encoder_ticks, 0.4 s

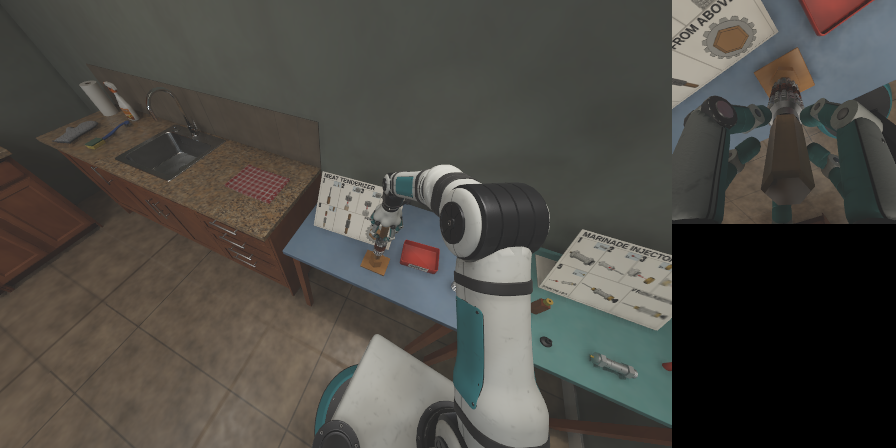R joints -36 42 88 0 49 -158, 550 354 261, 1 0 -100, -97 -25 -1, 47, tips 0 -32 147, 33 -7 147, 16 28 147, -20 22 146, -28 -13 146. Torso joints 903. Base. Camera 5 231 982, 52 33 -79, 54 -84 0
1640,2528,3049,2043,2611,246,47,0,-32,147,33,-7,147,16,28,147,-20,22,146,-28,-13,146,903,0,0,2048

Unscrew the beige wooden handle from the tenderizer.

1643,2530,3046,2049,2615,739,45,0,-31,146,30,-10,146,19,25,147,-18,24,147,-29,-9,146,903,0,0,2047
